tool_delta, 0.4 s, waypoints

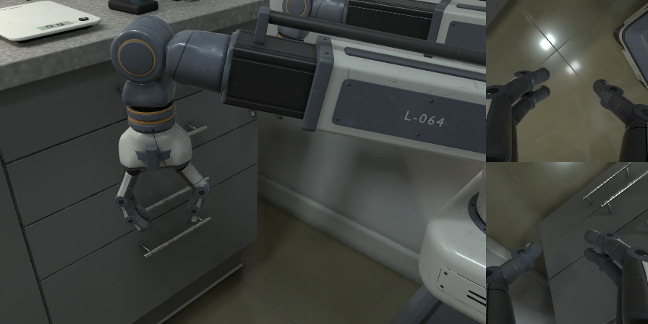R 49 474 1018, -29 96 1, -93 -27 -25, 49, tips 0 -38 146, 12 27 147, -12 27 147. L -115 426 561, 0 100 0, 100 0 6, 50, tips 0 39 146, 12 -28 147, -12 -28 147. Camera 667, 0 51 86, 100 0 0

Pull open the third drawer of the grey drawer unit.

R536527530489494524479t500516497i500489497m500489497 L482509518500500532480t500484497i500511498m500511498
